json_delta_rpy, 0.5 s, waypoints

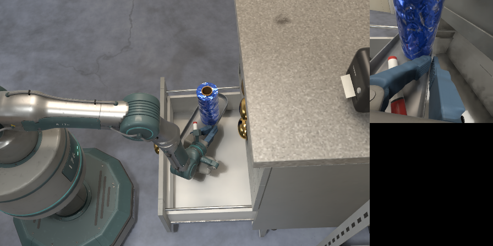R 634 199 386, 46 79 -41, 86 -51 -2, 2. Camera 618 -502 1721, -6 48 -87, 100 -2 -8

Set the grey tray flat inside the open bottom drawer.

{"arm": {"position": {"x": -4.5, "y": -6.9, "z": -125.6}, "rotation": {"roll": -3.7, "pitch": 2.6, "yaw": -0.5}, "grip": 0.00}}
